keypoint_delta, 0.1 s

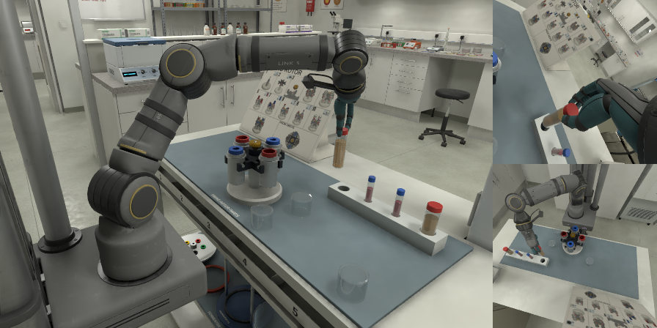R 229 259 768, 0 100 0, 44 0 90, 21, tips 13 22 104, 17 56 105, 3 56 105. Base. Camera 462, 0 42 91, 100 -1 0

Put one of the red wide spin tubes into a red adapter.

R450466498508500512495500485t501512497i500492498m500496498 B500500500
